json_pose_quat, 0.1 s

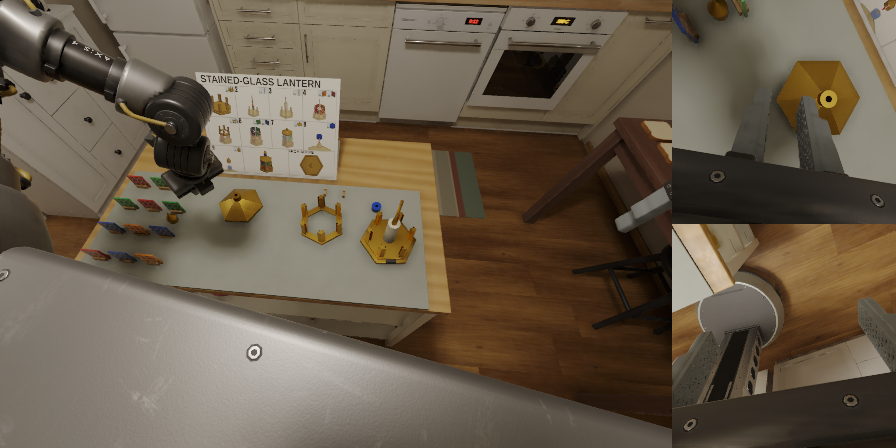R 403 -377 399, 0 0 -100, 0 -100 0, 110. L 436 448 189, 24 40 -88, 86 -51 0, 22. Base. Head 15 59. Camera 115 18 716, 49 13 -86, 26 -97 0
{"right": {"position": [0.403, -0.377, 0.399], "rotation": [0.000, 1.000, 0.000, 0.000], "gripper": 0.110}, "left": {"position": [0.436, 0.448, 0.189], "rotation": [0.120, -0.844, -0.479, -0.210], "gripper": 0.022}, "base": [0.000, 0.000, 0.000], "head": [0.260, 1.033]}

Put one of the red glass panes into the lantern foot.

{"right": {"position": [0.404, -0.377, 0.398]}, "left": {"position": [0.434, 0.505, 0.182], "rotation": [0.138, -0.797, -0.554, -0.199]}, "head": [0.258, 1.033]}
